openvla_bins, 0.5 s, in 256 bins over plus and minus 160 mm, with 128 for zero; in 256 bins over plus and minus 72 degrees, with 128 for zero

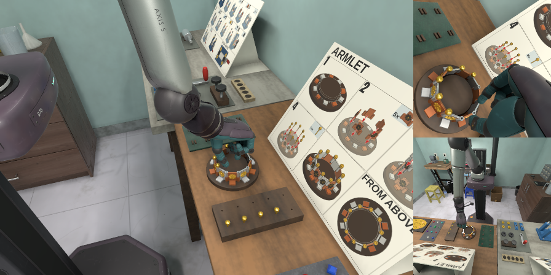R 58 49 636, 14 81 57, 77 -45 45, 10, tips 16 29 125, 15 65 126, 6 43 74, -10 40 66, -21 39 59. Base. Camera 525, -7 -76 -64

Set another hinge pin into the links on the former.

180 171 76 126 99 103 27 128 128 128 128 128 128 128 128 128 128 128 128 128 128 128 128 128 128
